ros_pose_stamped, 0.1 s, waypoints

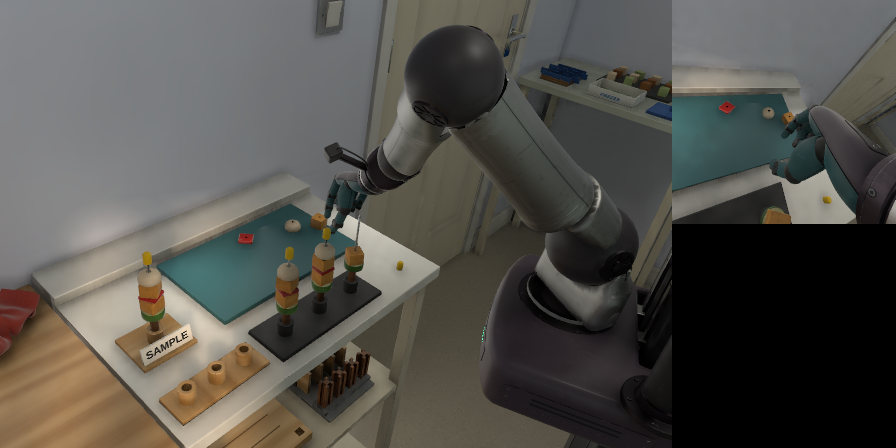R 491 -128 111, 25 18 -95, 57 -82 0, 22, tips 15 21 124, 15 73 125, 6 43 74, -10 40 66, -21 40 59. Camera 158 738 710, 29 -78 -55, -91 -40 9
pose: {position: {x: 0.4910, y: -0.1278, z: 0.1107}, orientation: {x: -0.943, y: -0.295, z: -0.147, w: 0.049}}
gripper: {position: 0.0225}
thumb: {thumb_x: 0.0154, thumb_y: 0.0206, thumb_z: 0.1238}
index: {index_x: 0.0155, index_y: 0.0729, index_z: 0.1251}
middle: {middle_x: 0.0065, middle_y: 0.0432, middle_z: 0.0737}
ring: {ring_x: -0.0099, ring_y: 0.0401, ring_z: 0.0664}
little: {little_x: -0.0210, little_y: 0.0396, little_z: 0.0593}

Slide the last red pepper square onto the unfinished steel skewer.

pose: {position: {x: 0.5763, y: -0.1230, z: 0.0807}, orientation: {x: -0.956, y: -0.251, z: -0.149, w: 0.041}}
gripper: {position: 0.0223}
thumb: {thumb_x: 0.0152, thumb_y: 0.0205, thumb_z: 0.1238}
index: {index_x: 0.0156, index_y: 0.0722, index_z: 0.1251}
middle: {middle_x: 0.0065, middle_y: 0.0432, middle_z: 0.0739}
little: {little_x: -0.0208, little_y: 0.0395, little_z: 0.0593}
